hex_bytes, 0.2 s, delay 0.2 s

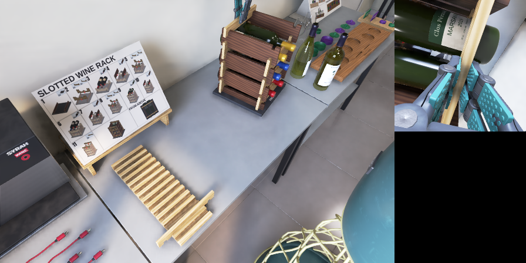R 189 544 1086, 1 100 0, -81 0 59, 11. Base. Camera 1708, 0 77 63, 100 0 0

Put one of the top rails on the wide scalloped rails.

7FD7FE82B800800800FFF800800800
